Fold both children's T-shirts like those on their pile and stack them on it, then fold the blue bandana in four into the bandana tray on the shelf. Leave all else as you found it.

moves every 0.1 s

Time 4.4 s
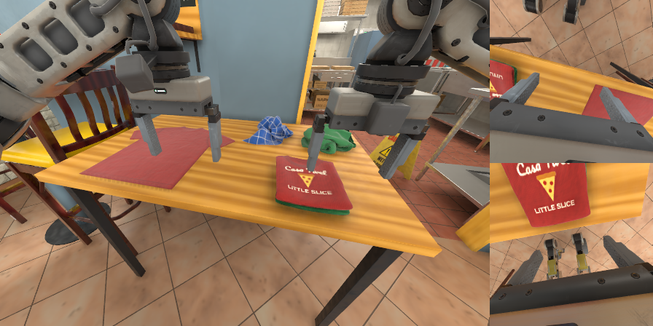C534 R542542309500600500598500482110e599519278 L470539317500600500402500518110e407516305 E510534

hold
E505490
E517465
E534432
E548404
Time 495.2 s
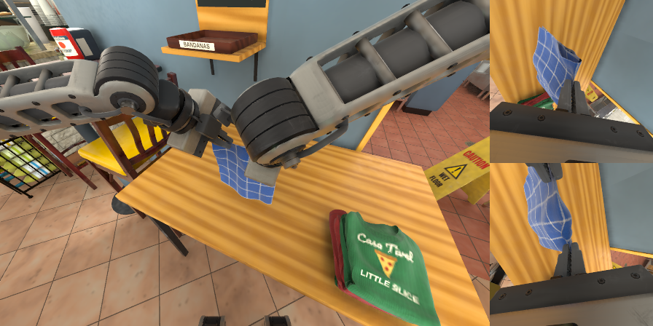C545 R513562318516578561536438570003e570493296 L488560329548577543536438570004e392527290 E500545

R501499500500499500500 L500499499500499500500
R500500500
hold
hold
hold
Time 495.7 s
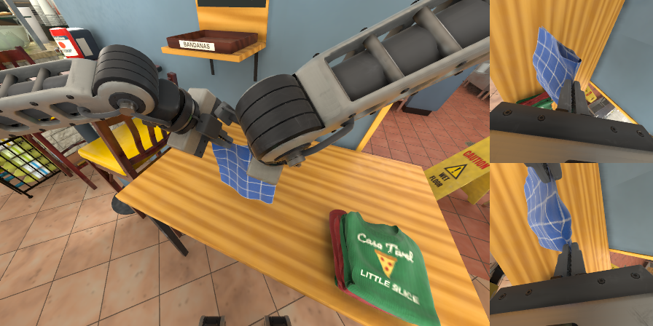C545 R513562319515578561535438570003e571493296 L488559329547577544535438570004e392527290 E500545

hold
hold
hold
E504502
E523512
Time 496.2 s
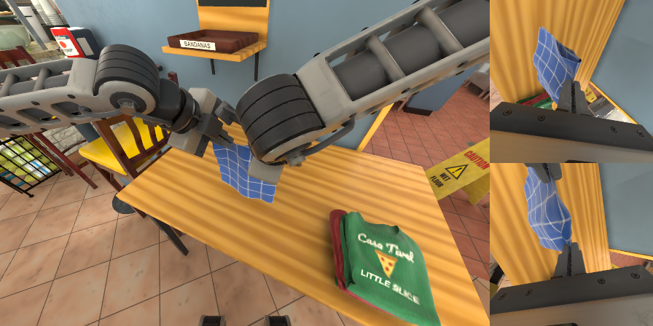C545 R514562318516578561536438570003e572493296 L489559329548577543536438570004e393527291 E500545

E554528
E587546
E610558
E617561
E604554
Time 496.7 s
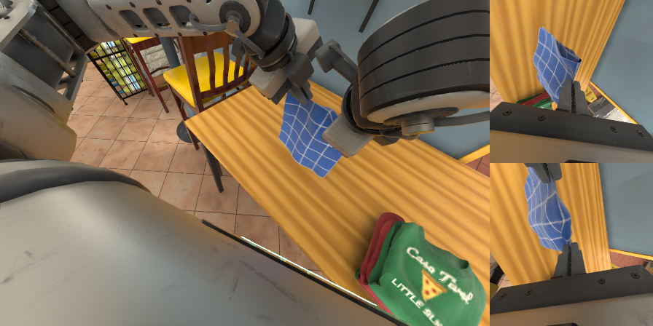C560 R553557304543578546565438545003e593488257 L536555325562577516565438544004e433522337 E529560

E575539
hold
hold
hold
hold
hold
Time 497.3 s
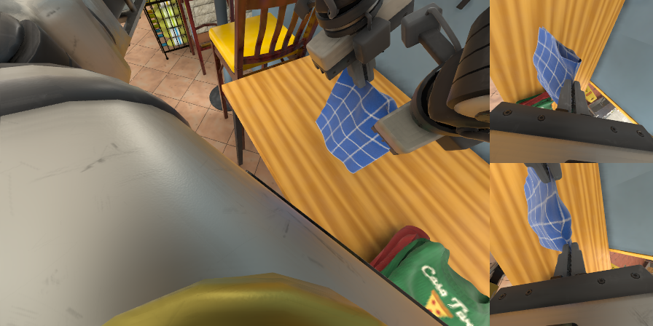C566 R565556294551578536572438531003e595487239 L553554317564577503572438531004e455521350 E540566

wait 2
E503492
E511468
E523436
E535404
E542385
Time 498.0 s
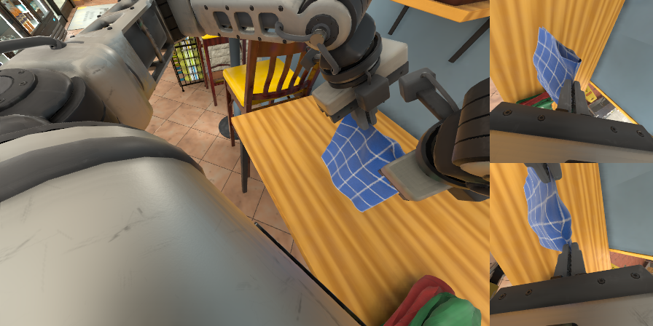C553 R570559284554578532575438525003e595490228 L559557309564577498575438525004e464524349 E545554

E543383
E537400
E525432
hold
hold
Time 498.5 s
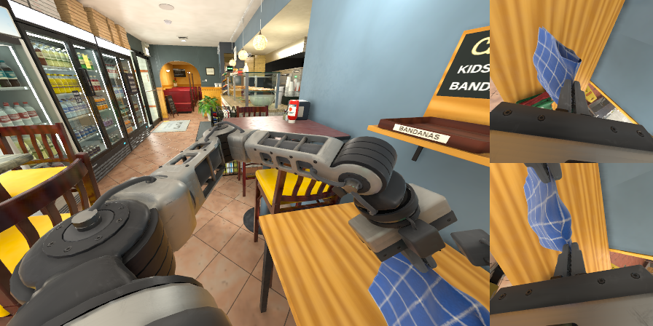C526 R577568266558578523578438512003e593500206 L571566292563577487578438512004e484534348 E555526

hold
hold
hold
hold
R502494502501499498500 L501494502501499498500
R503487504502499496500 L501486504502498495500
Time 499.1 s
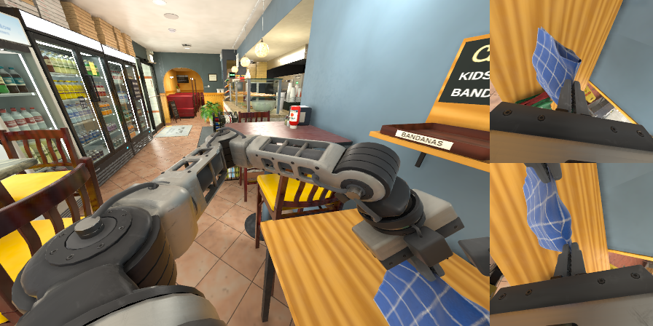C525 R578567266560577523577437511003e592499205 L572565292565575488576436511004e485534348 E555525

R504481506504499494500 L500480505502497493500
R505478508504498493500 L500478505502497493500
R505475508504498492500 L501476506502496492500
R505474508505498492500 L501474507503496491500e492490501
R506472510505498491500 L501472508503496490500
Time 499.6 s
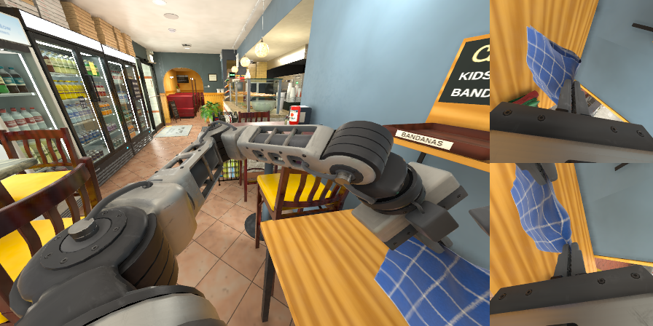C525 R581554270569566531567426508003e589494203 L572552295576565496565425512004e481530348 E555525

R506470510506497490500 L502471508503495489500
R506469510506497490500 L503470508503495489500
R507468509506497490500 L502469508504495489500
R507468510506497490500 L502468509504495489500
R507468510506497491500 L503468509503495489500e495491500
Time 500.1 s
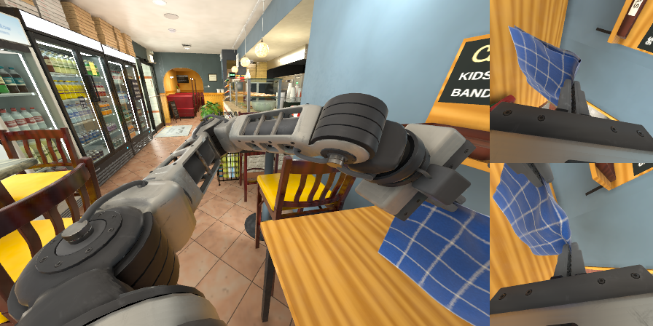C525 R584537276577548542552414503003e586488200 L573535300587548507547413513003e479527348 E555525

R506469511506497491500 L502470509503495489500
R506469510506497491500 L502471508503495489500
R505470510506497491500 L501473507503496490500
R505472509506497492500 L501474506503496490500
R505474508505497492500 L501476507503496491500
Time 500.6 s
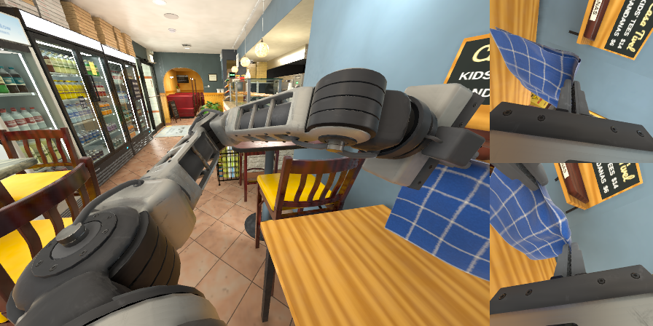C525 R587521281581531550538407496003e583484197 L574520304594530517528405511003e478523348 E555525

R505476508504497493500 L501478506503497492500e499495499
R505479507504497494500 L501481505502497493500e499494499
R504483506504498495500 L501485504502497494500
R502490503 L501491502
R500497501500499499500
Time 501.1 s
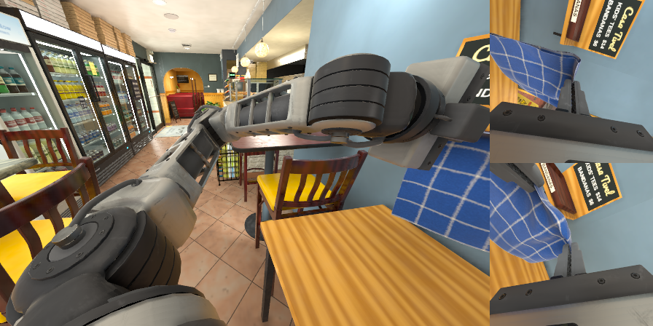C525 R589512284581521554530405492003e582483195 L575512306596520521519402509003e478521348 E555525

hold
R500500500
hold
R500496500e498494500 L500496500e499496500
R500488500e498486500 L500488500e499488500
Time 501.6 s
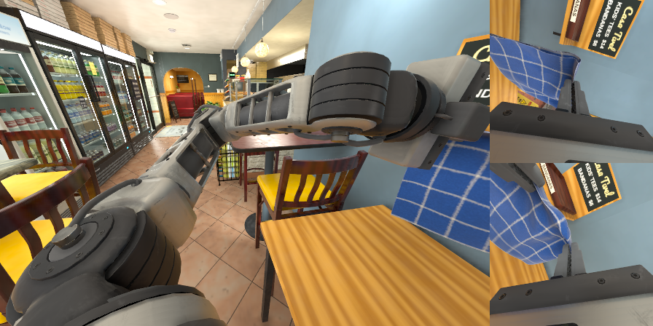C525 R589512284581521555530405492003e582483194 L575512306596520521519402509003e478522347 E555525

R500480500e499480500 L500480500e500481500
R500479500e500478500 L500478500e500479500
R500482500e500481501 L500482500e499481500
R500490500e500488501 L500490500e499489500
hold
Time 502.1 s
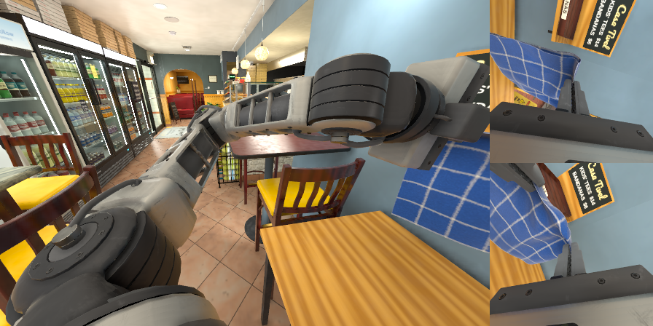C525 R589513284581521555530405492003e582483194 L575512306596520521519402509003e478521348 E555525

hold
hold
hold
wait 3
B500500504
L500500500 B500500512
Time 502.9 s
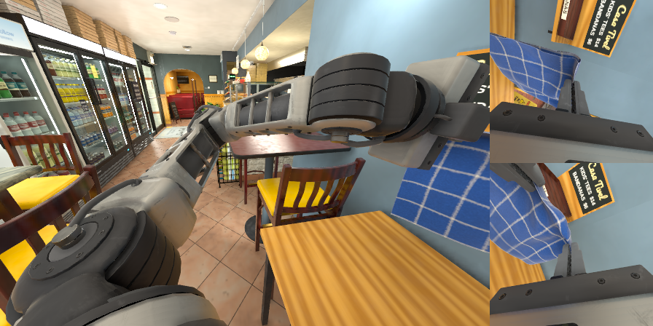C525 R589512284581521555530405492003e581483194 L575512306596520521519402509003e478521348 E555525

B500500522
R499500501 L499500501 B500500531
B500500539
B500500546
B500500554
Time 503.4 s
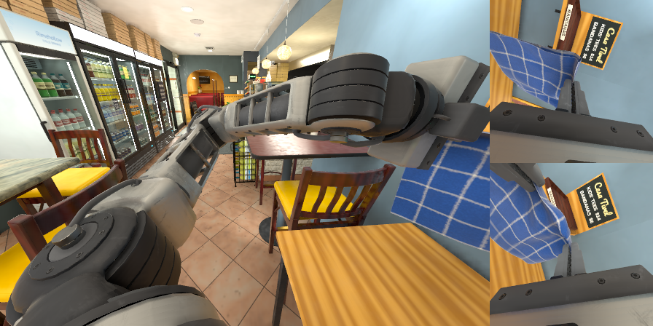C525 R589512284581521555530405492003e581482194 L575512306596520521519402509003e478521348 E555525

R499500501 B500500561
L499500501 B500500566
B500500571
B500500576
B500500579
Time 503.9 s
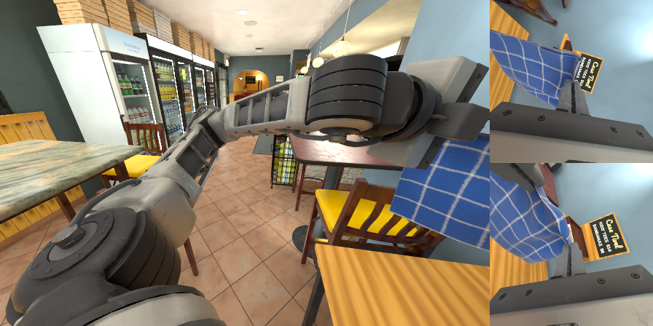C525 R589512284581521555530405492003e581482195 L574512306596520521519402509003e477521348 E555525

B500500581
B500500582
B500500582
B500500581
B500500579
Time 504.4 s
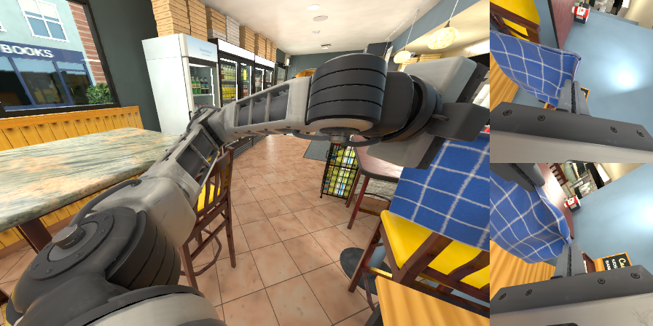C525 R589512284581521555530405492003e581482195 L574512306596520521519402509003e477521348 E555525

B500500576
B500500573
B500500568
B500500562
B500500556
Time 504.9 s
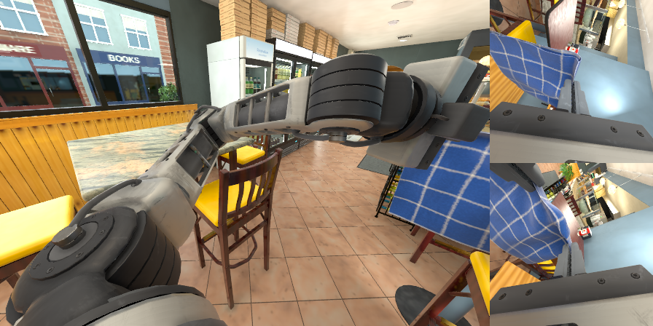C525 R589512284581521555530405492003e581482195 L574512306596520521519402509003e477521348 E555525

B500500549
B500500541
B500500533
R501500499 L501500499 B500500525
B500500516
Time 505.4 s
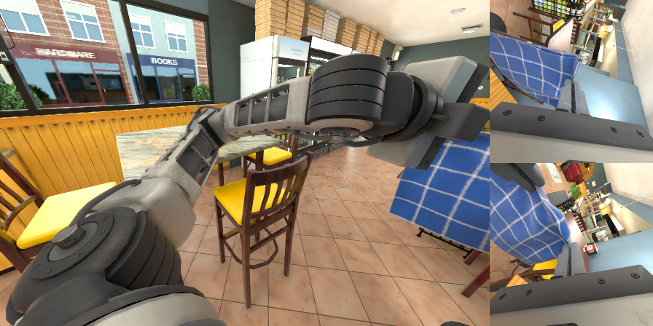C525 R589512284581521555530405492003e581482194 L574512306596520521519402509003e477521348 E555525

R501500499 L501500499
B506500501
R500500499 B517500500
B530500500
B542500500
